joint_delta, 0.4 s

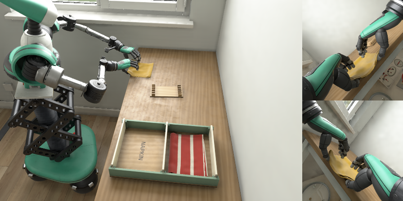R joints 70 17 -93 97 -14 -70 92, 563 93 28, 57 12 -81, 80 15 58, 43, tips 16 17 124, 21 75 125, 4 77 125, -13 74 122, -27 76 110. L joints 63 63 -77 93 -16 14 84, 595 179 27, 40 -42 -81, -57 59 -58, 40, tips 16 -19 124, 21 -72 125, 4 -75 125, -13 -72 122, -27 -74 109. Torso joints 212. Base. Camera 341 -1290 975, 19 73 -66, 97 -24 0

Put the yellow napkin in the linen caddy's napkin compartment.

R498505500511505494494486t500510499i500495500m500496500r500496500l500494500 L502506495502498502502486t500490498i500506499m500505500r500504500l500504500 B500500500
